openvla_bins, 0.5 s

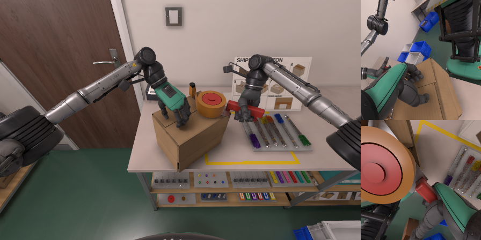R 216 19 553, -27 93 -23, 14 28 95, 54, tips 11 -31 113, 20 39 66, 5 36 68, -8 30 66, -21 34 92. L -28 1 543, 3 64 76, -78 -46 42, 44, tips 15 -17 124, 21 -76 126, 4 -76 125, -13 -77 121, -28 -79 109. Base. Head 0 45. Camera 1432, 0 -69 -72

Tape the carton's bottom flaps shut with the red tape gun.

128 128 128 128 128 128 126 124 134 131 128 128 127 128 128 128 128 128 128 128 128 128 128 128 128 128 128 128 123 128 128 128 128 128 128 128 128 128 128 128 128 128 128 128 128 128 128 128 128
